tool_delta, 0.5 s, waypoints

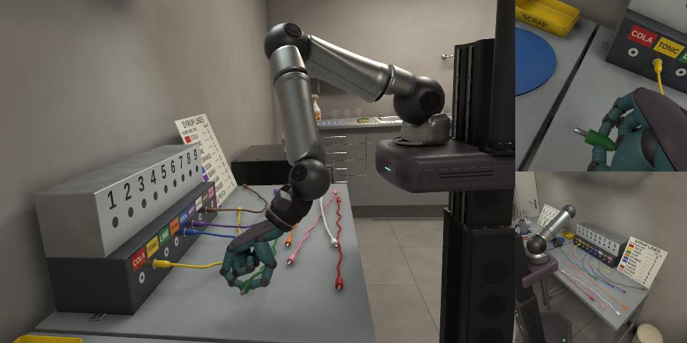R -45 365 645, -8 96 -27, -96 0 28, 2, tips 18 34 106, 19 58 108, 7 44 63, -10 42 57, -22 41 51. Base. Camera 416, -1 21 98, 100 7 0

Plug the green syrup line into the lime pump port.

R472537466486504541498t502516491i503483490m500500500r500501499l500500500 B500500500
